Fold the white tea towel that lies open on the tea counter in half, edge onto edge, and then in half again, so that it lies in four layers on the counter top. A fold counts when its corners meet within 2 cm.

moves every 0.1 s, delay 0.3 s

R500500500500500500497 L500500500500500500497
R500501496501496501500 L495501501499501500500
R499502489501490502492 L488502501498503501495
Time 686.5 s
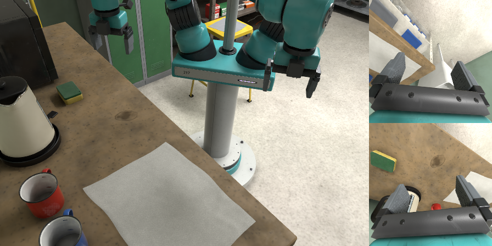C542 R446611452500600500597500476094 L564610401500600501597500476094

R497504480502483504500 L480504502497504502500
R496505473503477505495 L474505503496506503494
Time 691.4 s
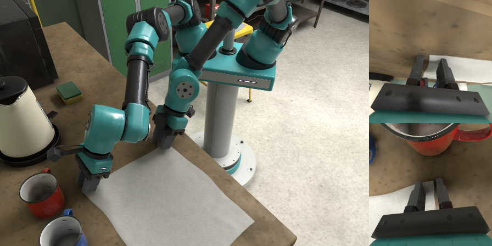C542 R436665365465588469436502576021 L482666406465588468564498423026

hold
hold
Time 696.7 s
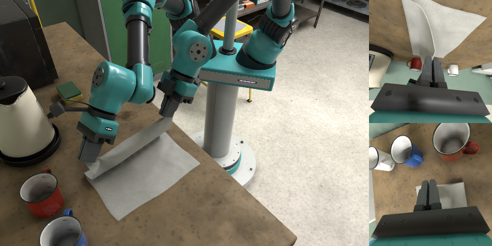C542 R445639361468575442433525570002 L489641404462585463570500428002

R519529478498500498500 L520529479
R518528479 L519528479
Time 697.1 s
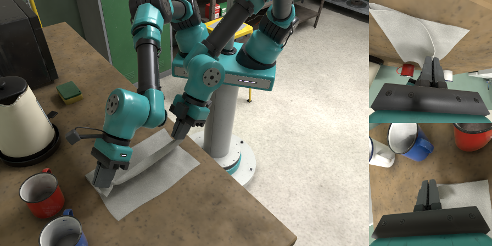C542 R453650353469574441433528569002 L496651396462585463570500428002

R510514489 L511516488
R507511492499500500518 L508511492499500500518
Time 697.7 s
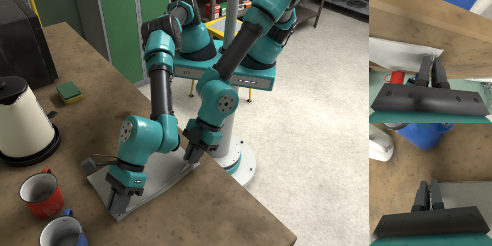C542 R461662344470573439434531569012 L505664388462585463570500428013

hold
hold
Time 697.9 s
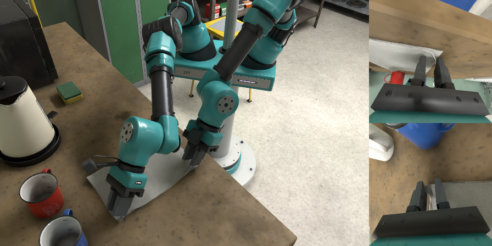C542 R461662344470573439434531569020 L505664388462585462570500428020

R500487501 L500489500
R501473503500500499500 L500478500501499500500
R503460509501503495500 L501476501503495500500
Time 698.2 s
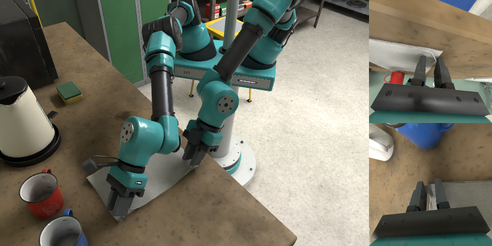C542 R461662344470573439434531569020 L505664388462585462570500428020

R504456515502507491503 L501480501506491500503
R506451521502510488500 L502486501508487500500
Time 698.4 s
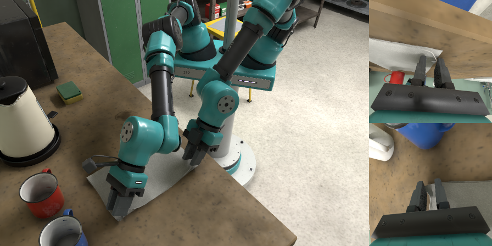C542 R461660344470573439434531568020 L505663388462584462570500428020

R508453525503512487500 L501493501509485500500
R509452526503512486500 L502496502510485500500
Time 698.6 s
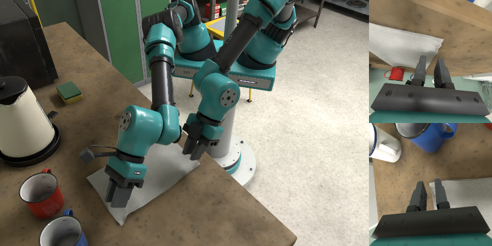C542 R461652346472574440436532570020 L505657388463585463572501431020

R509453526503512486504 L502497502510485500500
R509452527503512486500 L501496501509485500500
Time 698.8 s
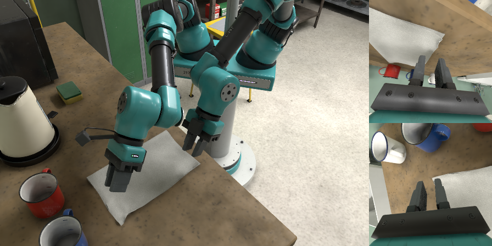C542 R462641350474578443444537575020 L505654388466587465578505438023

R509454527503512486500 L501497501509485500500
R510461529503512485500 L502497502510484500503
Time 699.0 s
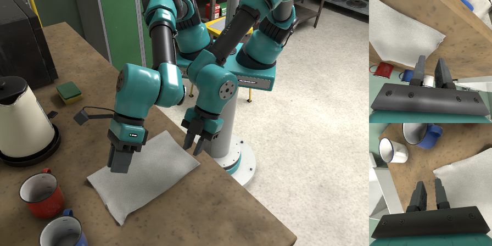C542 R464631356477581446455540580021 L506653388470590468585510448023

R510470531503514484503 L502498502511482500500
R511482535503516482500 L501499503512480500500
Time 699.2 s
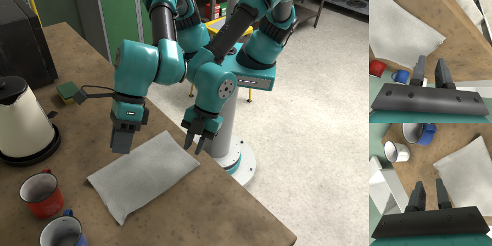C542 R466620362481584450467543584024 L506652389473592471590513459023

R514494538504517479500 L502501503514478500500
R514500540504518478500 L502502503515477500500
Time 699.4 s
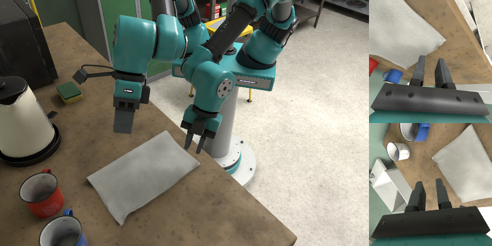C542 R468611368486587453480544588024 L507651389477594474594516471025

R514503539504518479503 L502502502514477500504
R514506538504518479500 L501502503514477500500
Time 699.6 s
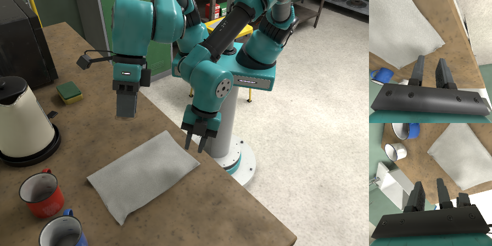C542 R470607375492590456496544590027 L507651390480596480598518487026

R513513536504518479500 L501503503514477500500
R511526530504514483500 L501504502511482500500
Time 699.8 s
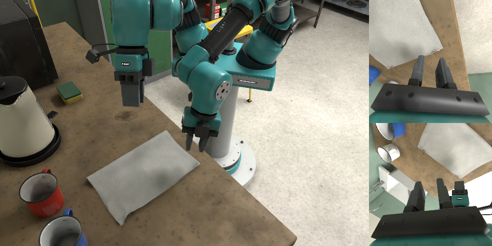C542 R473607384502591459515540590027 L507652390483598487598518507026

R509539524503510487500 L501505502508487501500
R508547521502509489500 L501505501507489501500
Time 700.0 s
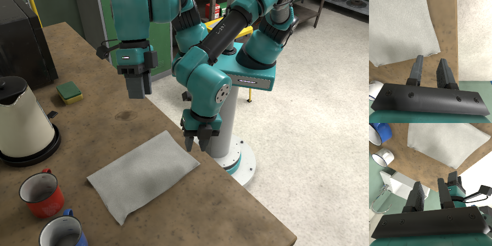C542 R476608392510592461533534588030 L507652391484599495595517525030

R507550520502509489503 L501506501507489500503
R507550518502508490500 L501507501507489500500
